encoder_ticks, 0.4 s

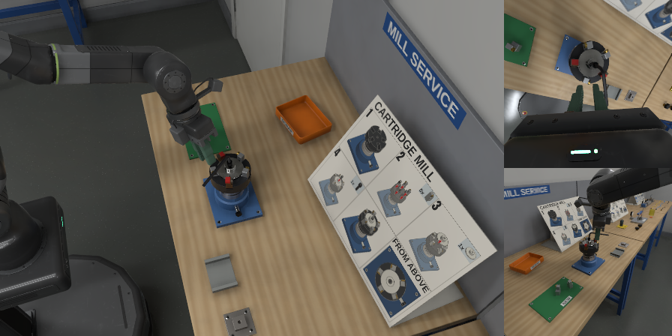R joints -7 25 86 -17 60 -12, 569 -62 188, 20 -24 -95, 41 -86 30, 18. Torso joints 424. Camera 462 -712 1025, 19 56 -80, 95 -32 0
1973,2327,3029,1849,2730,1912,18,424

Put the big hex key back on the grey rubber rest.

1872,2314,3247,1285,2647,2456,18,424
